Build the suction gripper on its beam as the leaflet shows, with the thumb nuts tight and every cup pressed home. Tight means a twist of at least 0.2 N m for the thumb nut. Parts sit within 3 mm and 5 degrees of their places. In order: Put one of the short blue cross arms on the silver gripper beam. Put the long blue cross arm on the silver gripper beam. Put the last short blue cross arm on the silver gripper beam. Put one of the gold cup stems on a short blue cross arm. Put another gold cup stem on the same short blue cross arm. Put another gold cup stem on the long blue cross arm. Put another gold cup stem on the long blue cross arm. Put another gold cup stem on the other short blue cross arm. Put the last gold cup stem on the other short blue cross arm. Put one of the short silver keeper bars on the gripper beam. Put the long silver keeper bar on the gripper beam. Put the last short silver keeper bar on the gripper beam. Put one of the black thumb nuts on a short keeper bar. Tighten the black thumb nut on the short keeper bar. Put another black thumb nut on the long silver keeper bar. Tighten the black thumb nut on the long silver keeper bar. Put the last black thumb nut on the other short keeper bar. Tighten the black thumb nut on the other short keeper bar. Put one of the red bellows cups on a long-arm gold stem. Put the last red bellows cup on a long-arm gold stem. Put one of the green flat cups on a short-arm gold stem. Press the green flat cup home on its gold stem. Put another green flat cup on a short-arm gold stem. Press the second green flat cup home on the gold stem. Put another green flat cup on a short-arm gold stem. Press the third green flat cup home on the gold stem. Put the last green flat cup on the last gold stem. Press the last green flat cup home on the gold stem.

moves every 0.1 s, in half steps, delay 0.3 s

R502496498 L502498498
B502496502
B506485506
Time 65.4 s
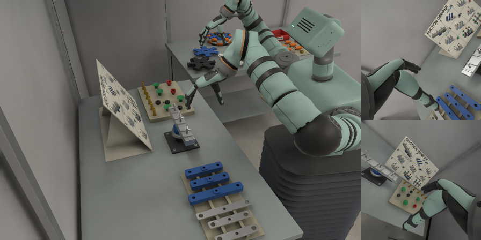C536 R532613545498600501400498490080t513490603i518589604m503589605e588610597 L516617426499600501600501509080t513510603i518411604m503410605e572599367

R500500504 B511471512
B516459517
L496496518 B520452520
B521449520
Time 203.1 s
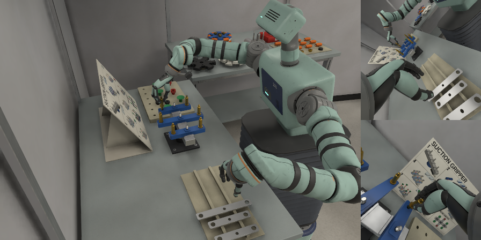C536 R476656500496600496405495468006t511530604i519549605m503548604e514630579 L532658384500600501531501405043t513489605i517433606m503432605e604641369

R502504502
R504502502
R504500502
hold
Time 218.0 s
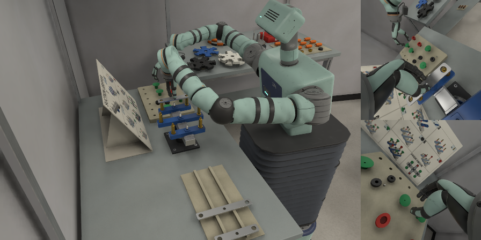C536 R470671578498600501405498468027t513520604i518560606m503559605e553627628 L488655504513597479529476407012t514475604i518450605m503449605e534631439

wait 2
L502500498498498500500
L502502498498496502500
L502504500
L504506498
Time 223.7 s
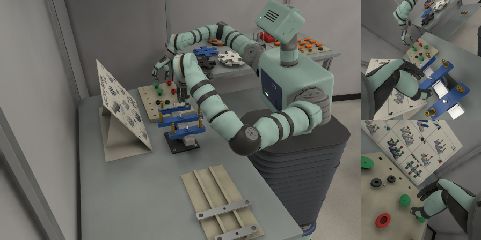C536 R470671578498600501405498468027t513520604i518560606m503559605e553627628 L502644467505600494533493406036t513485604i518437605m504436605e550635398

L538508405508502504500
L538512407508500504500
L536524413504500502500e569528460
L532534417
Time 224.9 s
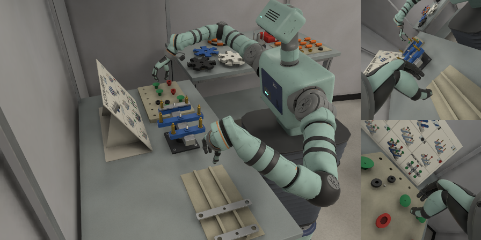C536 R470671578497600501405498468027t513520604i518560606m503559605e553627628 L522660414498600505532505405036t512485604i518437605m504436605e591650373

L524550441
L523548449
L517544466
L509540480
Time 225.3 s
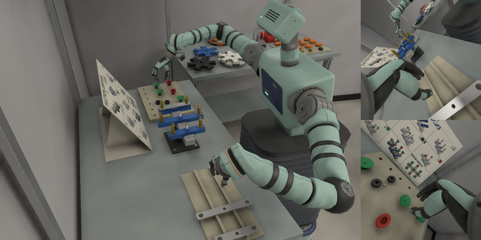C536 R470671578498600501405498468027t513520604i518560606m503559605e553627628 L527671400498600505532505405036t512485604i518437605m504436605e600655372

L506534490
L506528496
L504522500
L502522500
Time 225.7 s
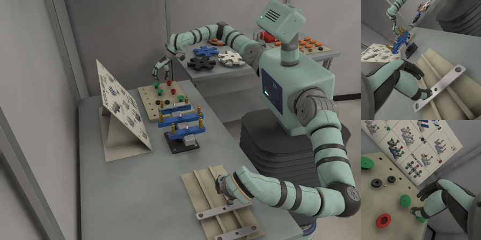C536 R470671577498600501405498468027t513520604i518560606m503559605e553627628 L530681392499600505532505405036t512485604i518437605m504436605e605660372

L502518500
L502512500
L502504500
hold
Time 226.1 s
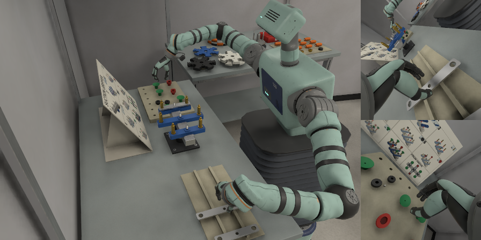C536 R470671578498600501405498468027t513520604i518560606m503559605e553627628 L530688391499600505532505405036t512485604i518437605m504436605e606664374

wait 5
L500498502
hold
hold
hold
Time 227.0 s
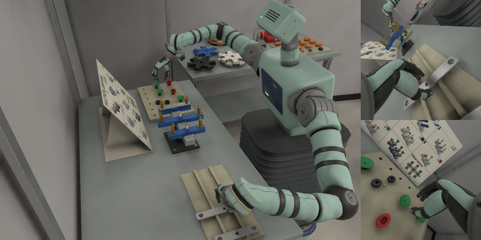C536 R470671578498600501405498468027t513520604i518560606m503559605e553627628 L530689391499600505532505405036t512485604i518437605m504436605e606665374

L504500502
L504504502
L502506502
L502508502e494514506
L502508502
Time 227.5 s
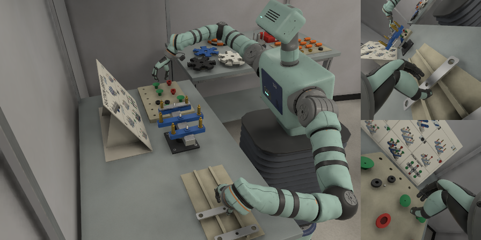C536 R470671578498600501405498468027t513520604i518560606m503559605e553627628 L530690391499600505532505405036t512485604i518437605m504436605e606665374

L502506500
L504502500
hold
hold
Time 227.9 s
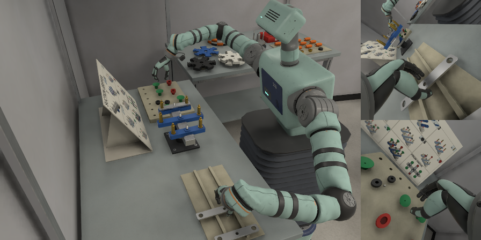C536 R470671578498600501405498468027t513520604i518560606m503559605e553627628 L530692391499600505532505405036t512485604i518437605m504436605e606668375

hold
Lt500495500i500504500m500504500
hold
Li500504500m500504500
Lt500496500i500504500m500504500
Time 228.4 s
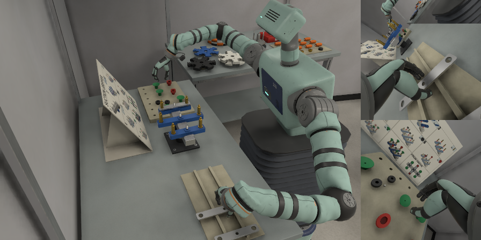C536 R470671578498600501405498468027t513520604i518560606m503559605e553627628 L530693391499600505532505405036t513485604i518437605m504436605e606668375

Li500504500m500504500
Lt500497500i500504500m500504500
Lt500497500i500504500m500504500
Lt500501500i500499500m500504500
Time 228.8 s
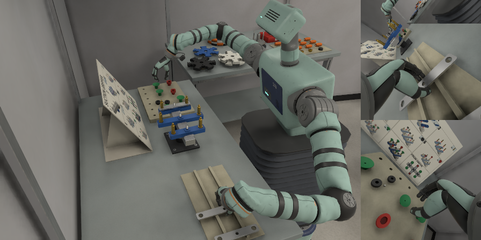C536 R470671578498600501405498468027t513520604i518560606m503559605e553627628 L530693391499600505532505405024t513479604i518443605m504442605e606668375

Lt500498500i500501500m500499500
Lt501491498i500504499m500501499
Lt501485496i500508498m500502499
Lt501486496i500509497m500504498
Lt501486496i499510497m500505498
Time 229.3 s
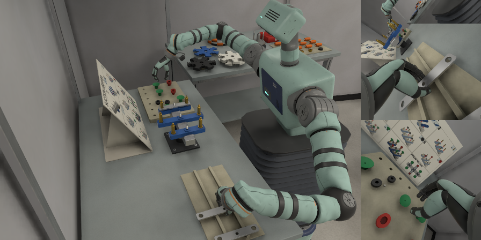C536 R470671578498600501405498468027t513520604i518560606m503559605e553627628 L530693391499600504532505405021t513478604i518445605m504444605e606668375

L502494500
L502488500m500505499
L502484500
L502480500
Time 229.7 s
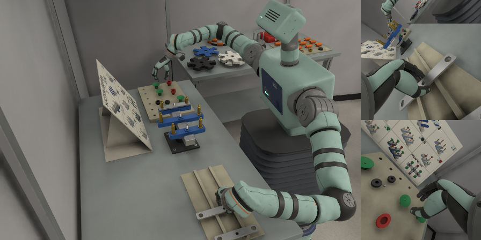C536 R470671577498600501405498468027t513520604i518560606m503559605e553627628 L530693391499600505532505405019t513477604i517445605m503445604e606668375

L502478502
L502480502
L502486502
L502492502
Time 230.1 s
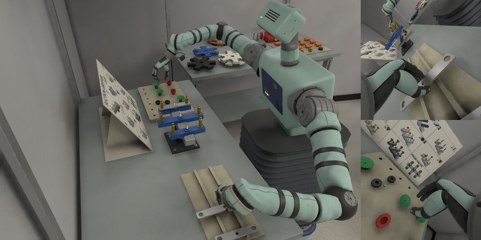C536 R470671577498600501405498468027t513520604i518560606m503559605e553627628 L530690391499600504532505405019t513477604i517445605m503445605e606666374

hold
hold
L502492502
L504484502
L504474502
